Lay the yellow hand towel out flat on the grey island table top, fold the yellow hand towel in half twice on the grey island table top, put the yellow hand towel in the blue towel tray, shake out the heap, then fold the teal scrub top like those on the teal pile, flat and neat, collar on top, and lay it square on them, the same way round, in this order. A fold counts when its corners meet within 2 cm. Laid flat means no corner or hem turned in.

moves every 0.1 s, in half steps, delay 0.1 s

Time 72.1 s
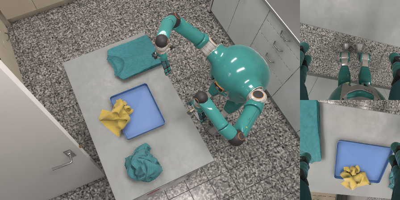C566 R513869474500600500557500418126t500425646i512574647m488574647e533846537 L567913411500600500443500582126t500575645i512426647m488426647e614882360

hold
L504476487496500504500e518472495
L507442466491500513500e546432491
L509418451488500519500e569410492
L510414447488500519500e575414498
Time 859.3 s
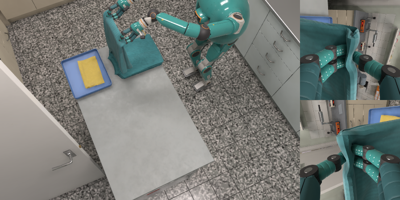C566 R435846547419546463542589519003t500489643i512509644m488509645e513847632 L455847503419546463458411481003t500510643i512491645m488490644e574837506

R456516477496500510500 L457510479496500510500
R457514479495500509500 L454512480495500509500
R459512482495500509500 L455514481495500509500
R471518487 L471520487
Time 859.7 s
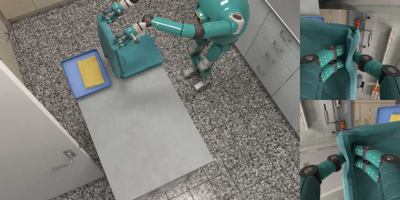C566 R426849542416539462536592516003t500489644i512509644m488509645e515850624 L445849498417540462464408484003t500510643i512491644m488490644e568842512

R487524494i500486494 L487524494
R494526497 L494528497
R496526499 L494528500
R494530497t500521489 L496530499e500506494
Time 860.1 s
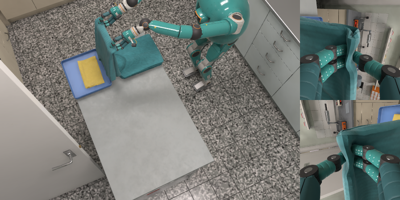C566 R422855541416538462534593515003t500489644i512508644m488509645e516854620 L442855497416538462465407485003t500510643i512491644m488490644e565847514

R494530497 L497528497
R501526501 L501522499
R507520504 L509520502
R510524507m500485494 L511522502
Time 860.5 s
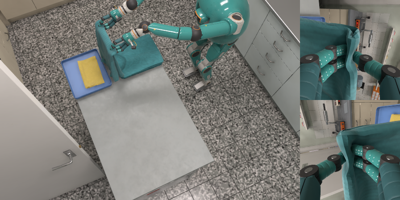C566 R422861541416538462534593515003t500489644i512508644m488509645e514857623 L442861497416538462465407485003t500510643i512491644m488490644e565848512

R509524505 L511524502501500499500
R509524505501500499500 L510522504
R509522505m500485493 L509522505
R510520507 L510524507
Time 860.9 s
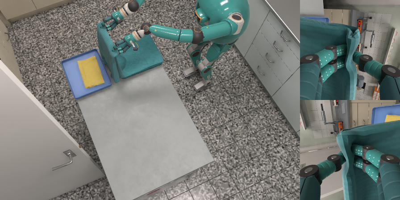C566 R424866542416538462535592516003t500489644i512508644m488509645e512859627 L444866498416539462465408484003t500510643i512491644m488490644e567849508

R512522505500500497500 L512524505501500499500
R517518508 L517518508501500496500
R525512512501500496500 L522514512501500496500
R527514511 L526512513501500496500
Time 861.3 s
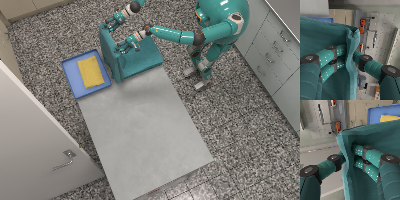C566 R427870543416540462536592516003t500489644i512508644m488509645e510861630 L447870499417540462463409483003t500510643i512491644m488490644e569849505

R527516511501500496500 L529516513501500496500
R527516511503500494500 L529516513501500496500
R527512511503500494500 L527516511501500496500
R527514511 L527514511503500497500
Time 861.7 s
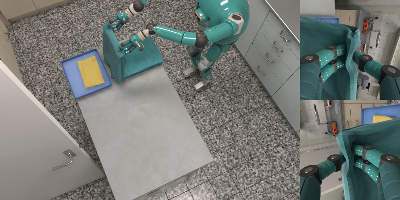C566 R433873546418543463539590517003t500489644i512509645m488509645e509862636 L453873502418543462461410483003t500510643i512491644m488490644e572848501

R526514513501500496500 L529516513504500496500
R527514511503500494500 L529514513503500494500
R529514513e498496520 L526514513501500496500e512488489
R530522514501500496500 L529520513501500496500
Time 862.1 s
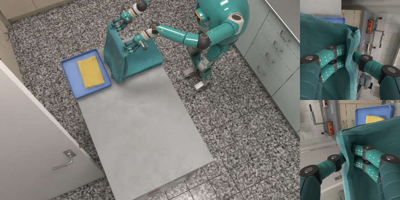C566 R440877549419546464542589519003t500489644i512509645m488509645e508863641 L460877505419547463458411481003t500510643i512491644m488490644e576847497

R532526515503500494500i500485493 L532526515503500494500
R533532517504500493500 L533534514503500494500
R532528515 L532530513503500494500
R519516509 L520518507
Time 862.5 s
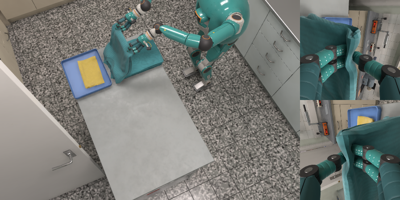C566 R447883553421550464545587520003t500489644i512509645m488509645e507864646 L467883508421550464454414479003t500510643i512491645m488490644e579847494

R506504503501500499500
R500500500 L500500500
R500500500
hold
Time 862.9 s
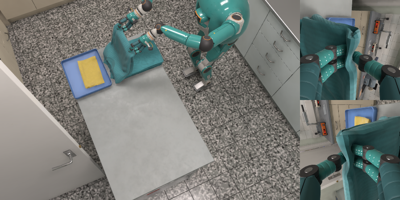C566 R448884553421551465546586521003t500489644i512509645m488509645e507864647 L468884508422551464454414479003t500510643i512491645m488490644e579847493

R510508504 L510508504501500499500
R523520510501500496500 L525520512501500496500
R533530514503500494500 L532530515501500496500
R535528515501500496500 L535530515501500496500
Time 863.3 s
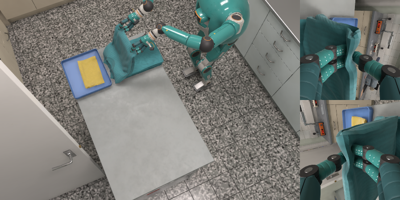C566 R452887555423553465548585522003t500489644i512509645m488509645e507866649 L472888510423553465452415478003t500510643i512491645m488490644e580847492

R535530515501500496500 L533530514503500494500
R536530517503500494500 L533530514503500494500
R526522513 L525522512501500496500
R512510505 L512510505
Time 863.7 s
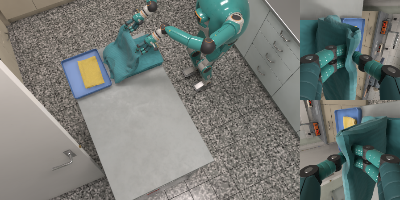C566 R459893558424555465550583523003t500489644i512509645m488509645e506868653 L479894513424556466449417477003t500510643i512491645m488490644e582848489

hold
hold
R500500500
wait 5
R513514506 L516512506
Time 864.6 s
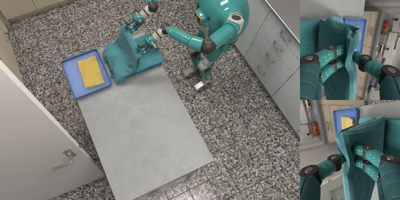C566 R460894558424555466550583523003t500489644i512509645m488509645e506868653 L479894513425556465449417477003t500510643i512491645m488490644e582848489

R527530511e499506513 L530526511
R533536514501500499500 L536532514
R532532515 L536532514
R532534515 L535532515
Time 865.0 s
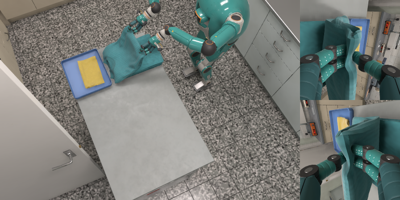C566 R466900561424556466551583523003t500489644i512509645m488509645e506870656 L486900516425556466449417477003t500510643i512491645m488490644e584850487

R535538515 L535534515e505506494
R532536515 L533534514
R532536515 L533534514
R532538513 L535538515
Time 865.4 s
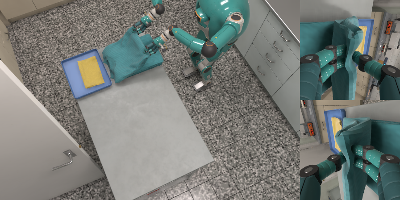C566 R473908564425556466551583523003t500489644i512509645m488509645e507874658 L493908520425556465449417477003t500510643i512491645m488490644e584853486

R530532511 L532532515
R527532511500500497500 L530530514501500499500
R525530512 L529530513
R525530512 L527530511
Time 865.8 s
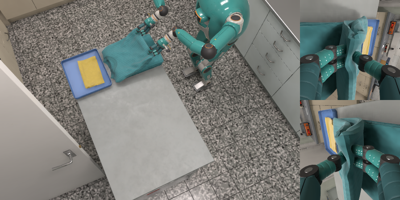C566 R478914566425557466552582523003t500489644i512509645m488509645e507878659 L499914522425556466449417477003t500510643i512491645m488490645e584855485

R526530510 L525530512
R529530510501500499500 L523530510501500499500
R529530510 L525528509
R527528509 L525528512
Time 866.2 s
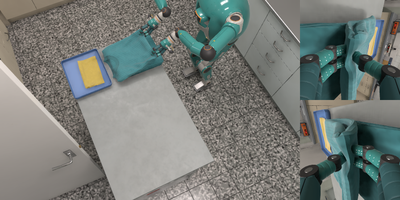C566 R484921569425557466552582524003t500489644i512509645m488509645e507882660 L505920525425557466448418476003t500510643i512491645m488490645e584859485

R526528510e500512497 L525528512500500497500
R522522509 L522524509e496508502
R516516509 L517518508
R515512508 L516512509
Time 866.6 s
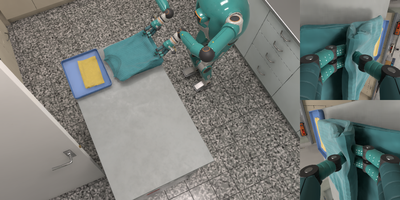C566 R489926571425557466552582524003t500489644i512509645m488509645e507885660 L509925527426558466447418476003t500510643i512491645m488490645e583862485

R517520508 L517518508
R516516506 L516514506
R515514508 L514514505
R509508505 L510510504
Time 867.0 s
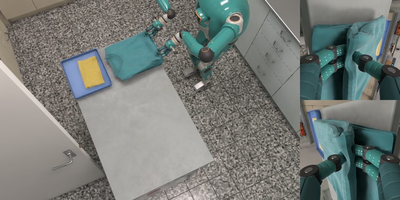C566 R493930572426557466552582524003t500489644i512509645m488509645e508887661 L513929528426558466447418476003t500510643i512491645m488490645e582865485

hold
hold
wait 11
R504502501501502499500 L504504501
R509504502 L509508502499502501500
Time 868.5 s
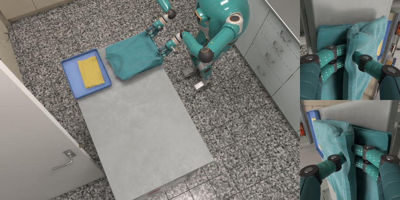C566 R493930573425557466552582524003t500489644i512509645m488509645e508888661 L514930529426558466447418476003t500510643i512491645m488490645e582865485

R511506502 L510510504
R511506502 L509508502
R510506504 L509508502
R510506504 L509508502
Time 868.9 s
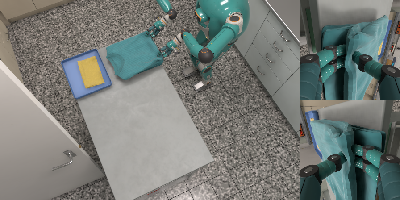C566 R495931573426558467553582524003t500489644i512509645m488509645e508889660 L516931529425557466448418477003t500510643i512491645m488490645e582867485

L506506503
R503502500
hold
hold
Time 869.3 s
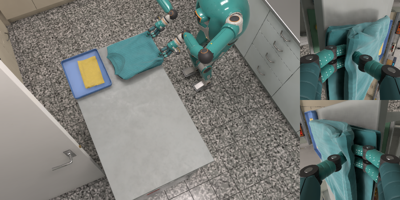C566 R496932574426558467553581524003t500489644i512509645m488509645e508890660 L516933530425557466448418477003t500510643i512491645m488490645e582867485

hold
R500498500t500520490i500486494m500486494 L500498500t500481490
R499494499t500519490i500487494m500487494 L499494499i500514494m500514494
R497492500499500501500t500513494i500491497m500491497 L499492499501498501500t500486494i500510496m500510496
R497492500t500501499i500501500m500500499 L499494499t500499499i500499500m500499500
R500494500t500493501i500508501m500507501 L499496499t500507502i500493502m500493502
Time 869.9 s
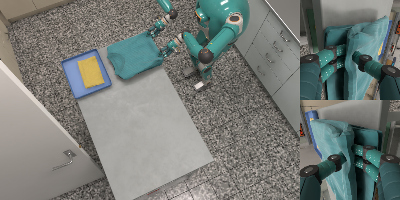C566 R496931574425557467552582524003t500489644i512509645m488510645e508889661 L516931529425557466448418476003t500510644i512490645m488490645e582867485

R499492499t500493501i500508501m500507501 L499494499t500509502i500492502m500492502
R497492500t500487501i500513501m500512501 L500492500t500514502i500488501m500488501
R499492501t500493501i500506501m500506501 L500492500t500507501i500494500m500495500
R506494503t500493500i500506500m500507500 L504494501t500506500i500494500m500494500
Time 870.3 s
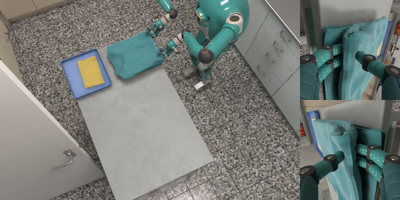C566 R496930573425557467552582524024t500479645i512520647m488520646e508888661 L516930529425557466448418476024t500522646i512480647m488480647e583866485

R507496504i500504500m500504500 L510496504t500503500
R510498504t500496500i500504500m500504500 L513498506t500504500i500496500m500495500
R512498505t500496500i500504500m500504500 L513498506t500503500i500496500
R517500508i500504500m500504500 L517498508t500504500i500496500m500496500
